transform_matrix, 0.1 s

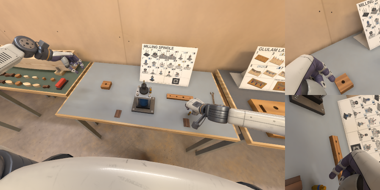R 478 -254 73, 21 -26 -94, 77 64 0, 13, tips 15 27 124, 15 67 126, 7 43 74, -10 40 66, -21 40 59. L 570 456 257, -7 -42 -91, -98 17 0, 21, tips 16 -21 124, 15 -72 126, 7 -43 74, -10 -40 66, -21 -40 59. Camera 124 10 648, 61 8 -79, 13 -99 0
right matrix: -0.606 0.766 0.215 0.478 0.720 0.643 -0.261 -0.254 -0.338 -0.004 -0.941 0.073; gripper: 0.013; thumb: 0.015 0.027 0.124; index: 0.015 0.067 0.126; middle: 0.007 0.043 0.074; ring: -0.010 0.040 0.066; little: -0.021 0.040 0.059
left matrix: -0.157 -0.985 -0.073 0.570 -0.892 0.173 -0.417 0.456 0.423 0.000 -0.906 0.257; gripper: 0.021; thumb: 0.016 -0.021 0.124; index: 0.015 -0.072 0.126; middle: 0.007 -0.043 0.074; ring: -0.010 -0.040 0.066; little: -0.021 -0.040 0.059

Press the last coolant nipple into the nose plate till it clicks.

right matrix: -0.605 0.767 0.214 0.479 0.722 0.641 -0.260 -0.254 -0.337 -0.003 -0.942 0.071; middle: 0.006 0.043 0.074
left matrix: -0.157 -0.985 -0.073 0.570 -0.892 0.174 -0.417 0.456 0.423 0.000 -0.906 0.257; thumb: 0.015 -0.022 0.124; middle: 0.007 -0.043 0.073
